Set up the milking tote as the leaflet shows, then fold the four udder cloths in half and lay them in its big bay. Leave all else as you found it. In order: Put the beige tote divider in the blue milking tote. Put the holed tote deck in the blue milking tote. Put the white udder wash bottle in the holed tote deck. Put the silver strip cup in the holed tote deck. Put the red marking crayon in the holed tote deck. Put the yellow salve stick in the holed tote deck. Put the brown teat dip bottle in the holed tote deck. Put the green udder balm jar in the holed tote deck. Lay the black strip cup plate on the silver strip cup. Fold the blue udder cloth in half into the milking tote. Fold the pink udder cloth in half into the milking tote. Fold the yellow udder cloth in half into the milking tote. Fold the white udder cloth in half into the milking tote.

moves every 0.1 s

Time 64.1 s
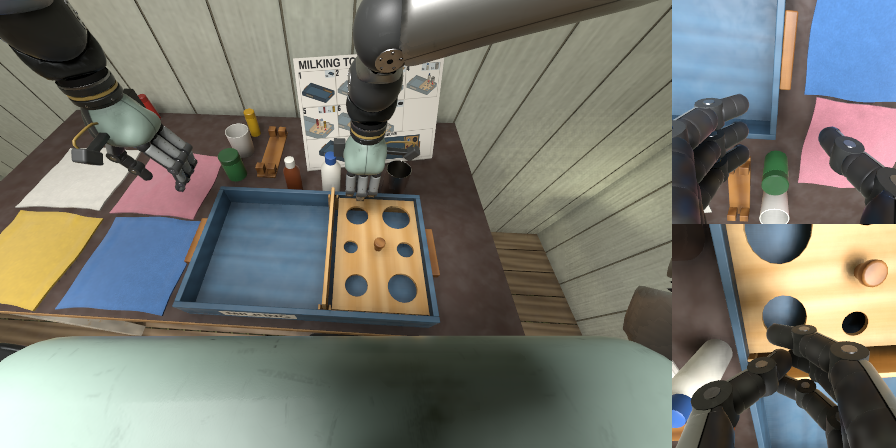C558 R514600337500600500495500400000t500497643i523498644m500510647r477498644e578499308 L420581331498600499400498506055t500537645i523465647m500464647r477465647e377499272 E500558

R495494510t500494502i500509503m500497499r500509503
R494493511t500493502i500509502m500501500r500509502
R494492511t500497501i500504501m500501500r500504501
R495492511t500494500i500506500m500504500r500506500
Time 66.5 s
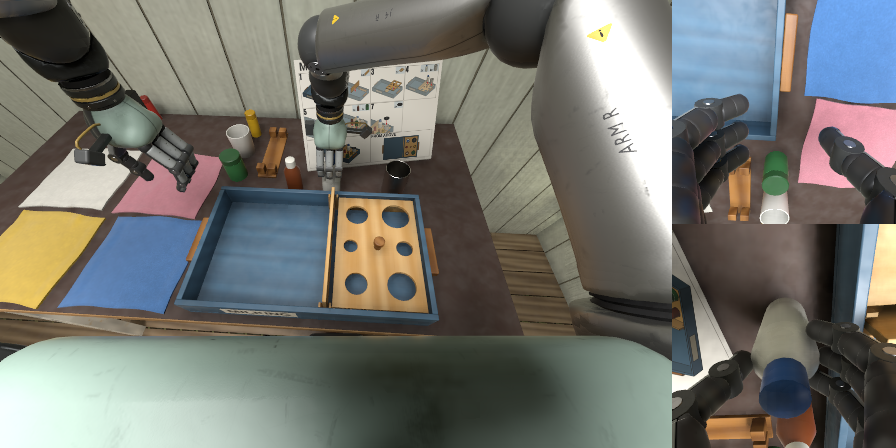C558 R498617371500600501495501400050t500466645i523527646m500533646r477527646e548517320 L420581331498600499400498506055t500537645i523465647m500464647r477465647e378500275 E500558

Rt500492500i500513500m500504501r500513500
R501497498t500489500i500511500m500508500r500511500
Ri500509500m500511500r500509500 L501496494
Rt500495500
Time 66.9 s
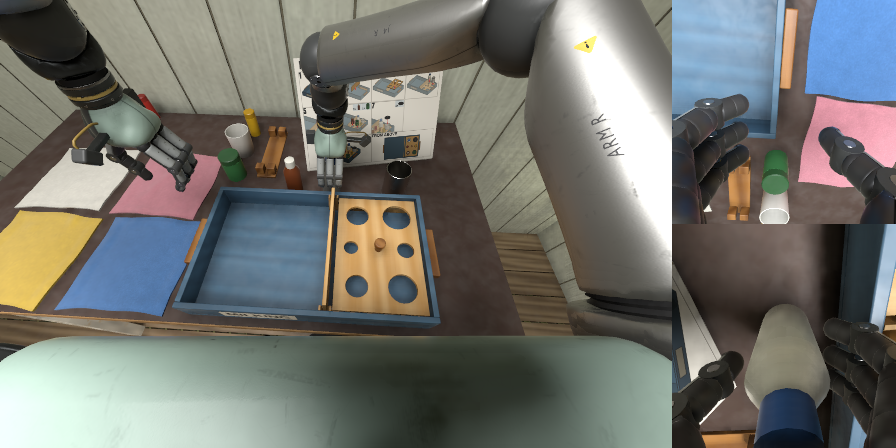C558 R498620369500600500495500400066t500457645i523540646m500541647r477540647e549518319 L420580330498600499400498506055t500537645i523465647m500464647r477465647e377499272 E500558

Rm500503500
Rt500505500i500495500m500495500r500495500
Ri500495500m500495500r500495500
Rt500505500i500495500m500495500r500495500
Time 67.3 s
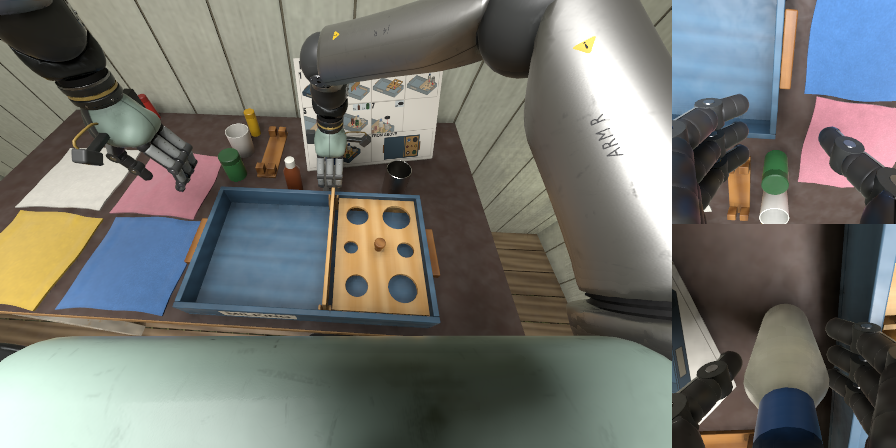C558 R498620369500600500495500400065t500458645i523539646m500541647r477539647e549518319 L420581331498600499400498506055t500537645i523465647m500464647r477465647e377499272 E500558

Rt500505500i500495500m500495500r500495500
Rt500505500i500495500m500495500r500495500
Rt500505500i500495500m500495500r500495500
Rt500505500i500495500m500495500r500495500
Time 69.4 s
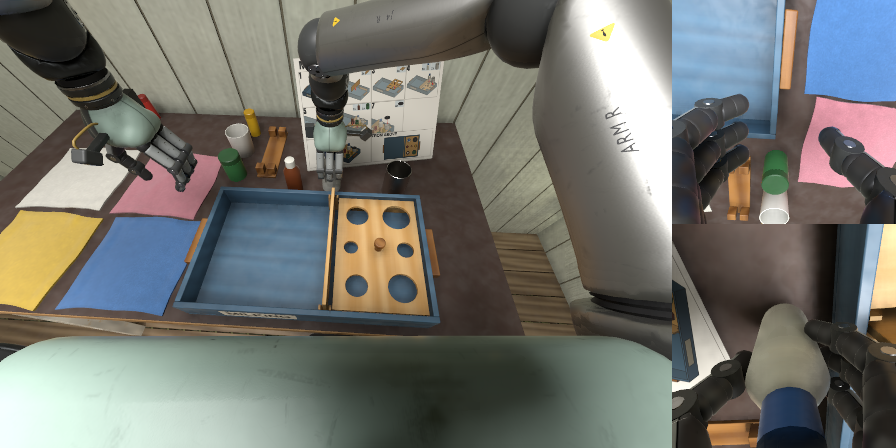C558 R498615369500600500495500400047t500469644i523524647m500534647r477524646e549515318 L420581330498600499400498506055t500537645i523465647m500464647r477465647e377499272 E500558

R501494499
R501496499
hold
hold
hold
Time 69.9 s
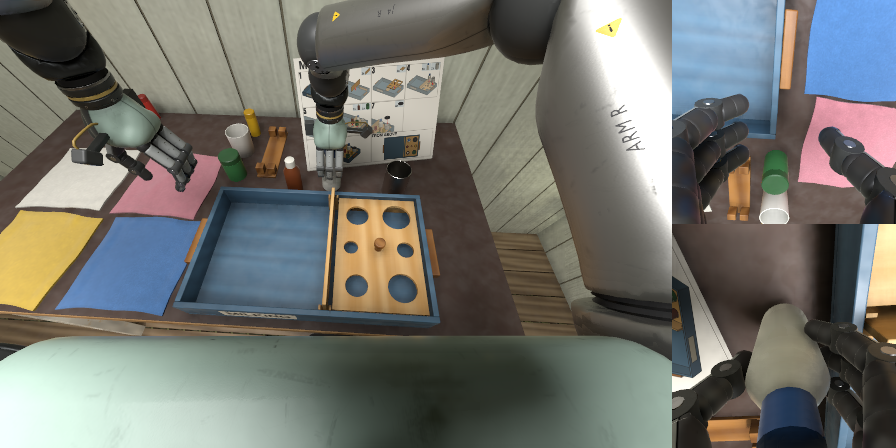C558 R498614369500600500495500400047t500469644i523524647m500534647r477524646e549514317 L420581330498600499400498506055t500537645i523465647m500464647r477465647e377499272 E500558

R502491499
R503480499
R504466498
R507456496
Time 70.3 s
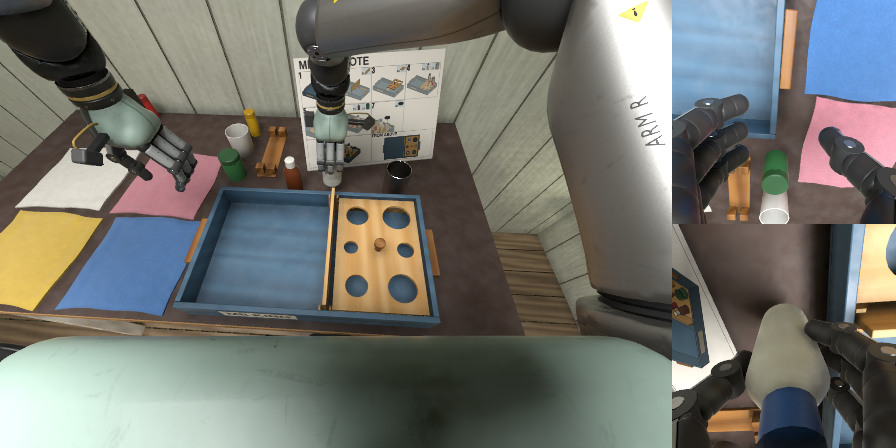C558 R499606369500600500495500400047t500469644i523524647m500534647r477524646e550510315 L420581330498600499400498506055t500537645i523465647m500464647r477465647e377499272 E500558

R510456490
R513462481e516473486
R517476469
R520489461
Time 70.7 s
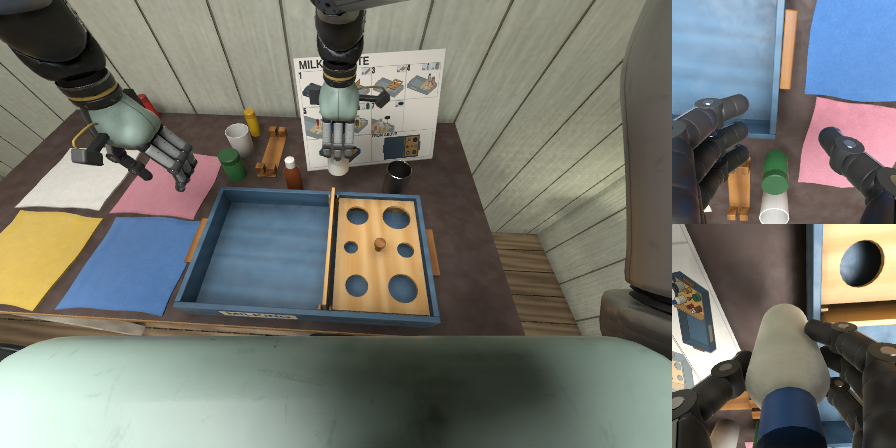C558 R504591362500600501495501400047t500469644i523524647m500534647r477524646e559499310 L420581330498600499400498506055t500537645i523465647m500464647r477465647e378499272 E500558

R521498457
R520502458
R518506459
R517509462e525500495
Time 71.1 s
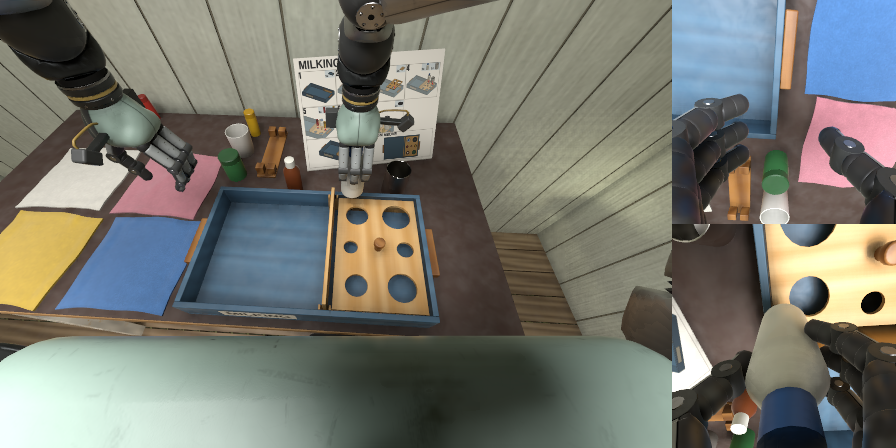C558 R512592344500600501495501400047t500469644i523524647m500534647r477524646e574496307 L420581331498600499400498506055t500537645i523465647m500464647r477465647e377500272 E500558

R512513475e514503499
R506517488e505508504
R502519496e500511508
R501518499e498511508
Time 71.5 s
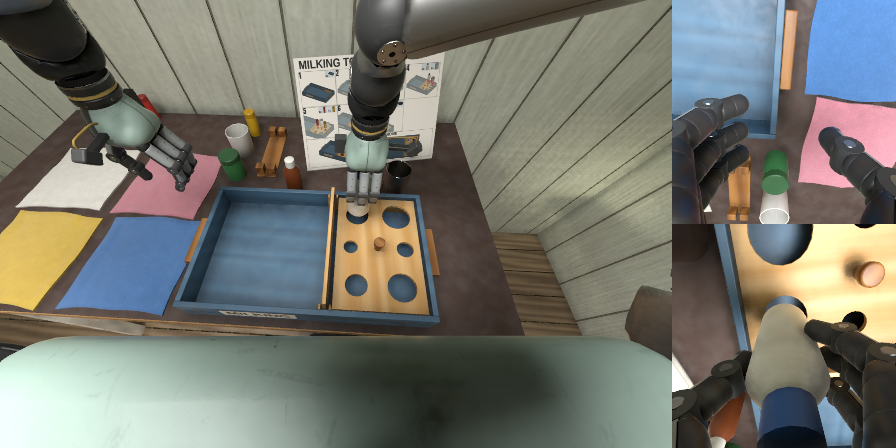C558 R515599337500600500495500400047t500469644i523524647m500534647r477524646e579499308 L420581331498600499400498506055t500537645i523465647m500464647r477465647e377500272 E500558

R501514499e498508506
R502509498e498506504
R501503498
hold
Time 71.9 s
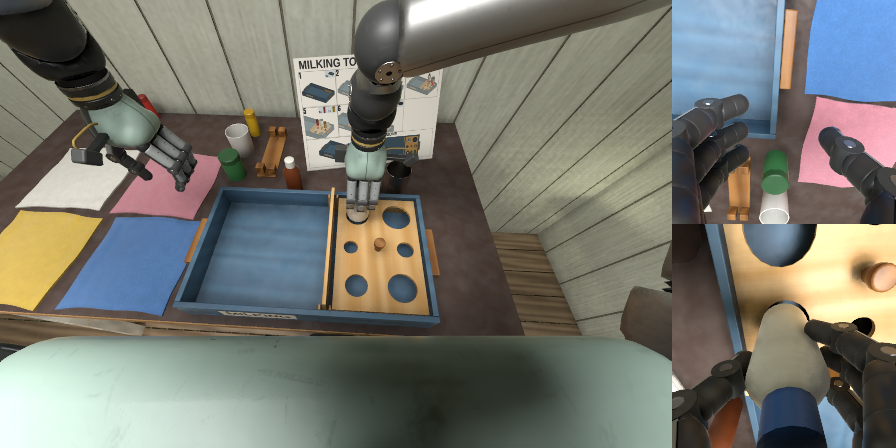C558 R515604337500600500495500400047t500469644i523524647m500534647r477524646e578501309 L420581331498600499400498506055t500537645i523465647m500464647r477465647e377500272 E500558

hold
hold
R501499499
R501500498
R501502498
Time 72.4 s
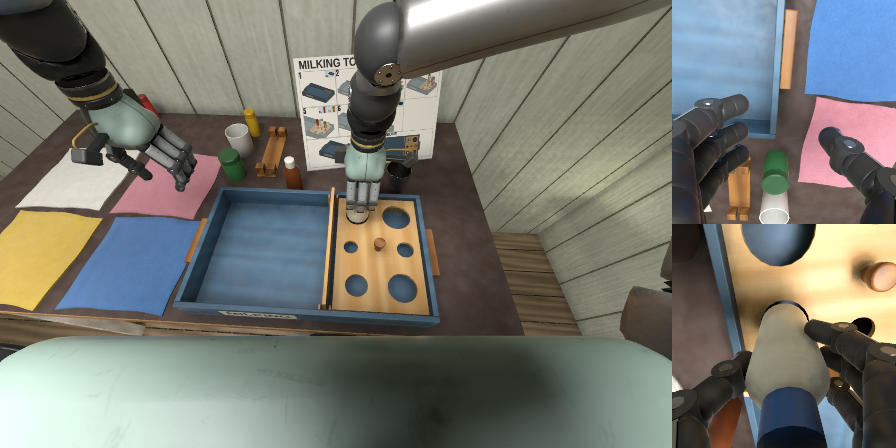C558 R515605337500600500495500400047t500469644i523524647m500534647r477524646e578501309 L420581331498600499400498506055t500537645i523465647m500464647r477465647e377500272 E500558

R501504498
R501506499
R501507499
R501508499
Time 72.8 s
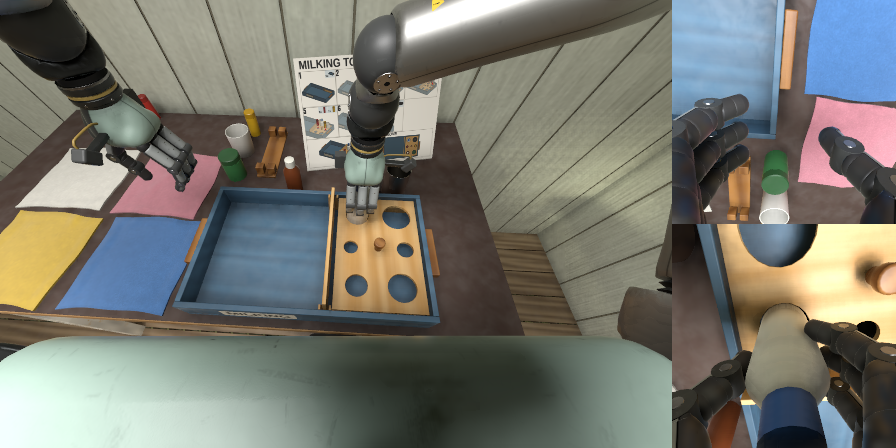C558 R515608337500600500495500400047t500469644i523524647m500534647r477524646e578503310 L420581331498600499400498506055t500537645i523465647m500464647r477465647e377500272 E500558

R502509499
R502511498
R501512498
R501512498
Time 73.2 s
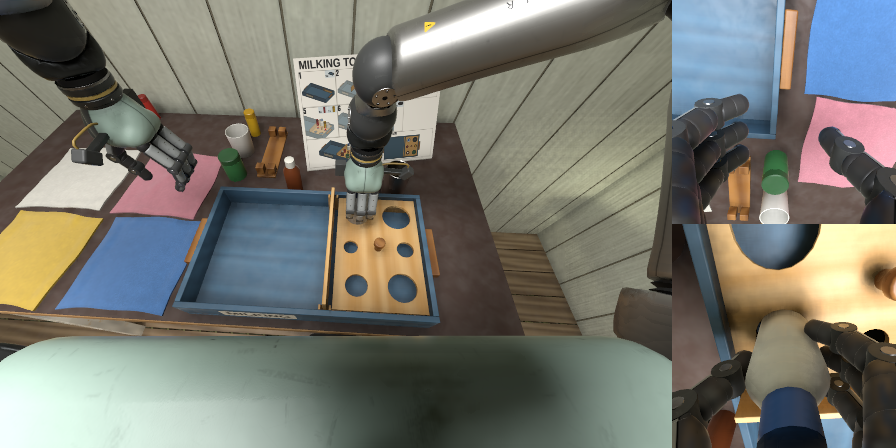C558 R515613336500600500495500400047t500469644i523524647m500534647r477524646e578506312 L420581331498600499400498506055t500537645i523465647m500464647r477465647e377500272 E500558

R500511499
R500509499
R501505499
R501502499
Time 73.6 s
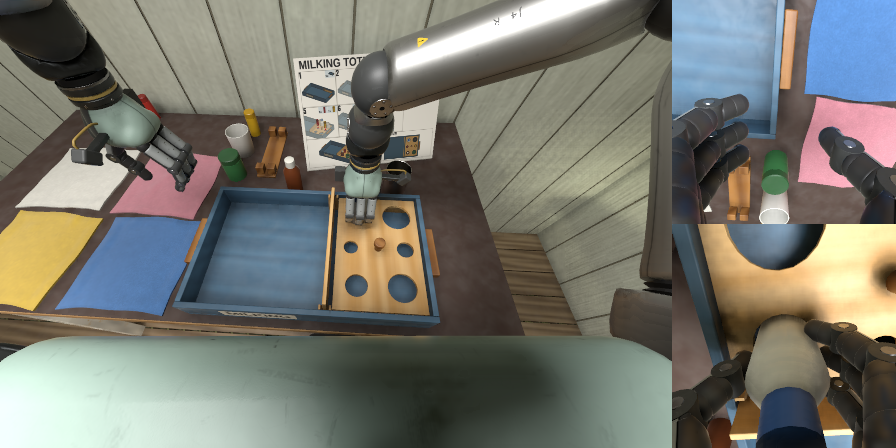C558 R515617336500600500495500400047t500469644i523524647m500534647r477524646e577509314 L420581331498600499400498506055t500537645i523465647m500464647r477465647e377500272 E500558

hold
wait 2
Rt500516496i500490497m500489498r500491498
Rt500501500i500499500m500500501r500499500
Rt500499500i500501500m500501500r500501500
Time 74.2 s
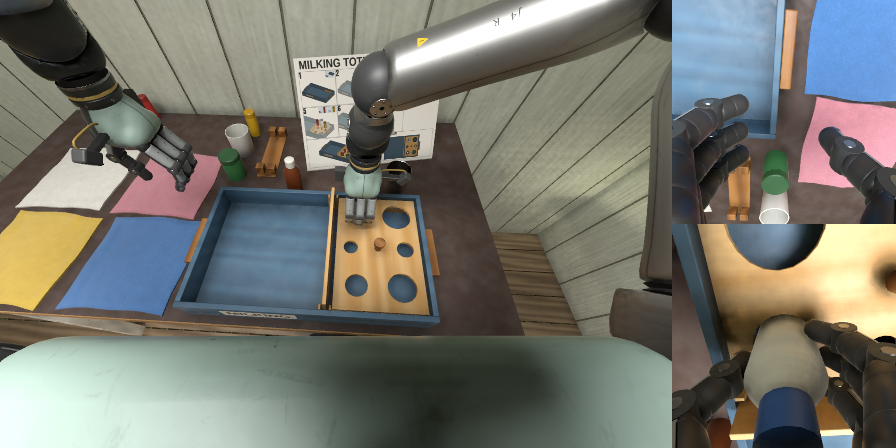C558 R515617336500600500495500400050t500467645i523525647m500534647r477525647e577509314 L420581331498600499400498506055t500537645i523465647m500464647r477465647e377500272 E500558

hold
Rt500501500i500501500m500501500r500501500
Rt500500499i500501500m500501500r500502500
Rt500496500i500506500m500505500r500506500
Rt500491500i500514500m500508500r500514500
Rt500487500i500517500m500511500r500517500
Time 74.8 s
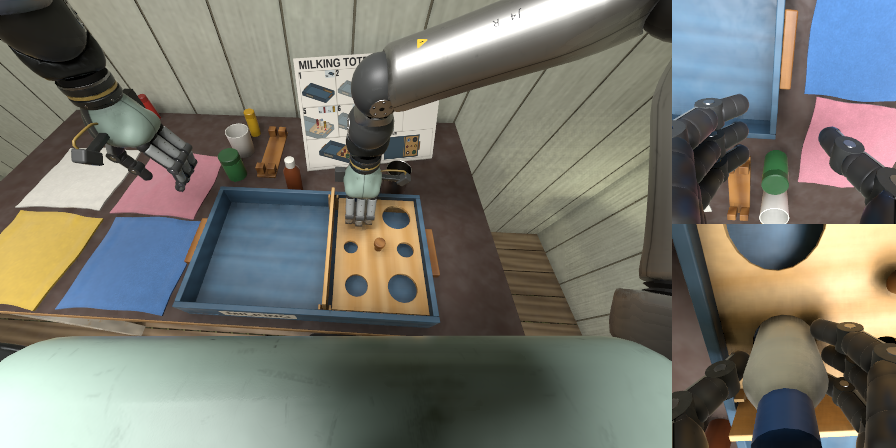C558 R515617336500600500495500400058t500463644i523531647m500539647r477531647e577509314 L420581331498600499400498506055t500537645i523465647m500464647r477465647e377500272 E500558

Rt500491500i500512500r500512500
Rt500496500m500504500
Rm500500499
Rm500498500
Rm500498500
Rm500498500
Rm500498500
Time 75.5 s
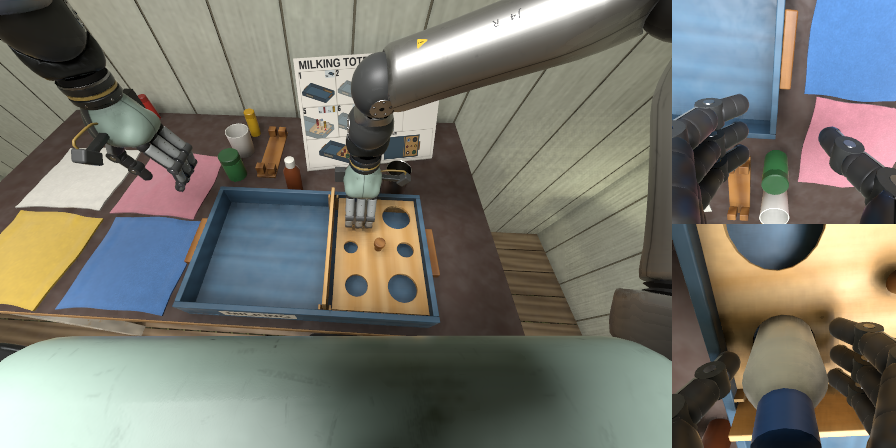C558 R515617336500600500495500400071t500455645i523543647m500544647r477543647e577509314 L420581331498600499400498506055t500537645i523465647m500464647r477465647e377500272 E500558

hold
R501495499t500499500r500501500
R501487499
R501475500t500498500i500502500m500501500r500502500e501484491
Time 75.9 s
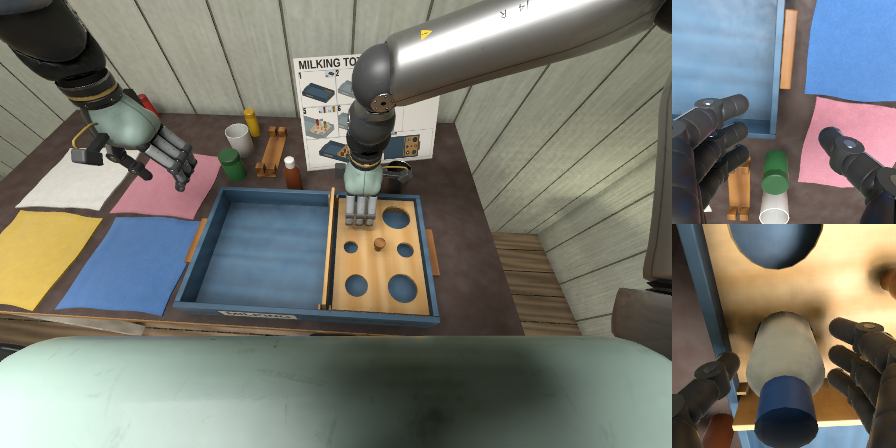C558 R515614336500600500495500400071t500455645i523543647m500543647r477543647e577507313 L420581331498600499400498506055t500537645i523465647m500464647r477465647e377499272 E500558

R500463500
R502456500t500497500i500503500m500503500r500503500
R505454503r500502500
R513466512t500497500i500503500m500503500r500503500
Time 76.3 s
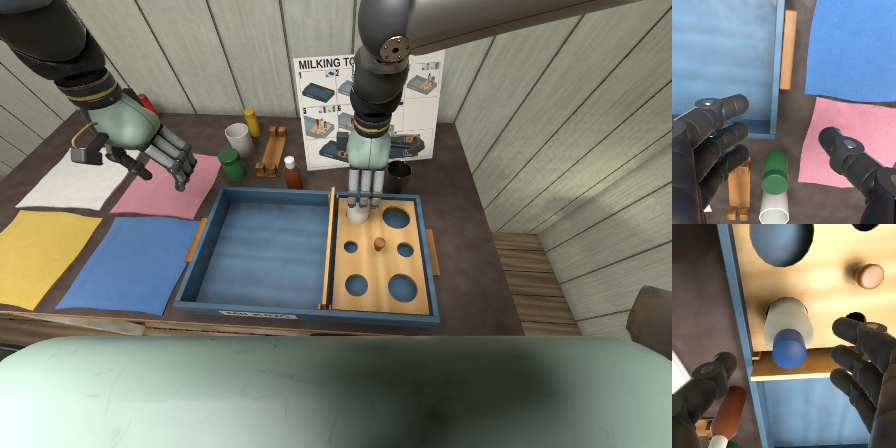C558 R516595338500600501495501400075t500453645i523546647m500546647r477546647e580498307 L420580331498600499400498506055t500537645i523465647m500464647r477465647e377500272 E500558

R524482524r500502500
R532496532t500498500i500502500m500502500r500502500
R534501534e507502500
R534502534t500498500i500502500m500502500r500502500
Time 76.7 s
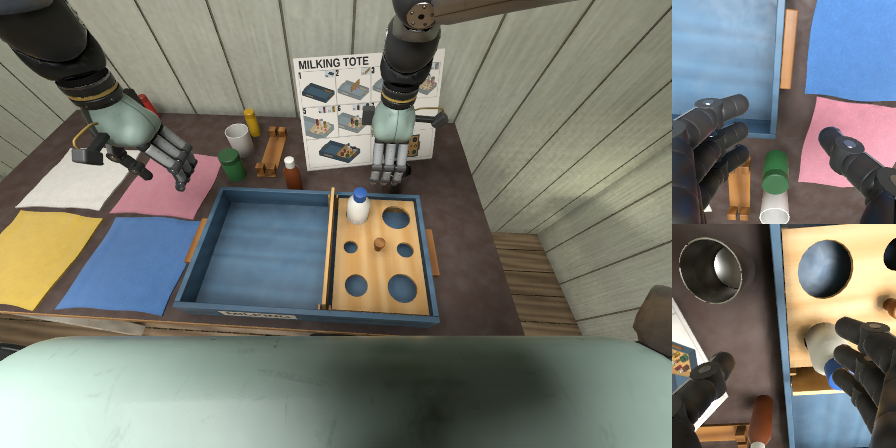C558 R529594352500600500495500400079t500451645i523547647m500547647r477547647e584497305 L420581331498600499400498506055t500537645i523465647m500464647r477465647e377500272 E500558

R532501532m500502500
R531505530t500498500i500502500m500502500r500502500
R528511528t500498500e503516509
R522519522e504522512
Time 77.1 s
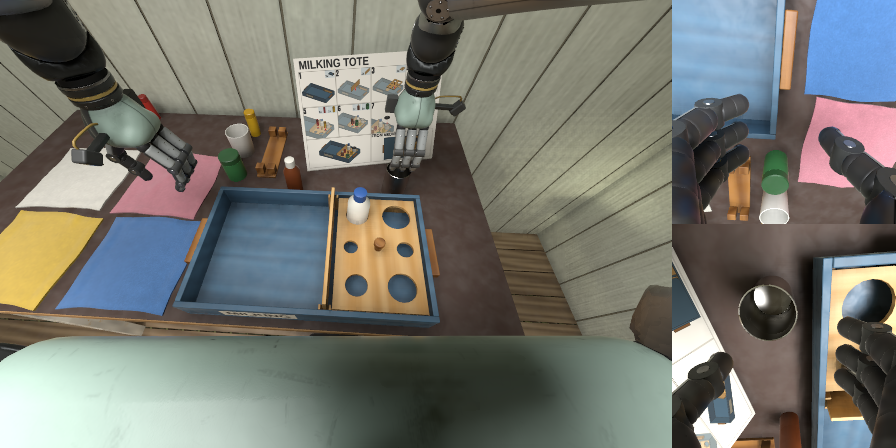C558 R542597365500600500495500400082t500449645i523549647m500549647r477549647e586501307 L420581331498600499400498506055t500537645i523465647m500464647r477465647e377499272 E500558

R513525513m500501500
R507525506
R504518502
R502510500501501500500e502511505
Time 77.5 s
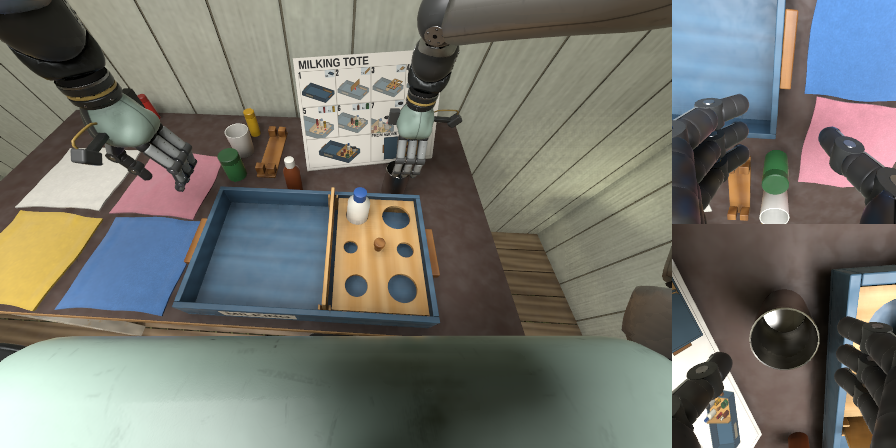C558 R544606368500600500495500400083t500449645i523549647m500550647r477549647e587508310 L420581330498600499400498506055t500537645i523465647m500464647r477465647e377500272 E500558

hold
hold
hold
R501503498
R501508498t500501500m500499500
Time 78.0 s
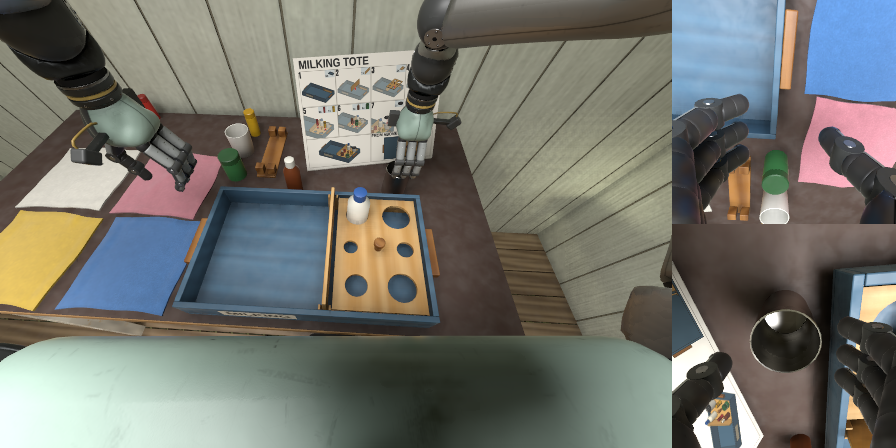C558 R545608368500600501494501400083t500449645i523549647m500550647r477549647e588510311 L420580331498600499400498506055t500537645i523465647m500464647r477465647e377500272 E500558

R500514498
R500517498i500499500r500499500
R500520498500499500500t500504500m500499500e501516507
R500519498t500501500e502520508
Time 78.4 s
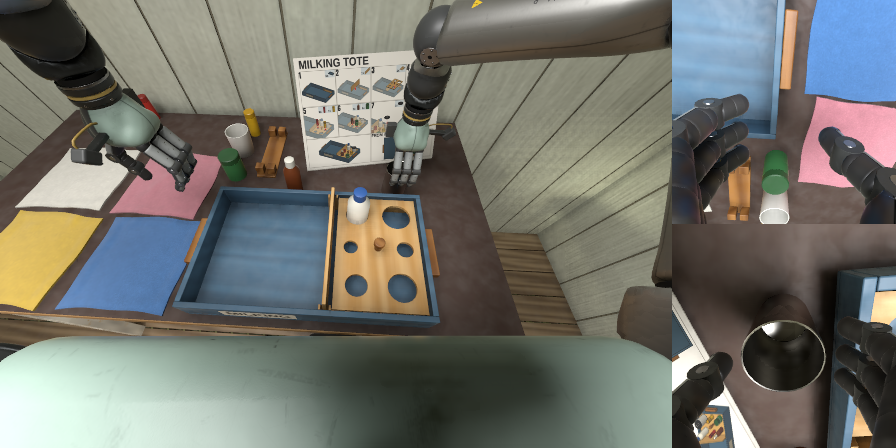C558 R544615368500600500495500400082t500450645i523549647m500549647r477549647e588514313 L420581331498600499400498506055t500537645i523465647m500464647r477465647e377500272 E500558

R500515498t500503500i500499500m500498500r500499500e502516506
R501510498t500507500i500496500m500496500r500496500
Rt500499500i500499500m500499500r500499500
Rt500498500
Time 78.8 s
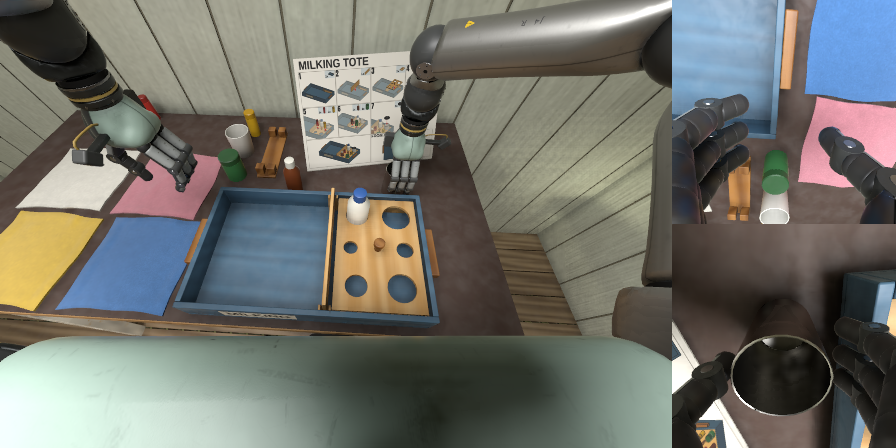C558 R544620367500600500495500400075t500454645i523547647m500546647r477547647e589519314 L420581330498600499400498506055t500537645i523465647m500464647r477465647e377500272 E500558

hold
Rm500501500r500501500
Rt500501500i500499500m500498500r500498500
Rt500505500i500495500m500495500r500495500
hold
Ri500495500m500495500r500495500
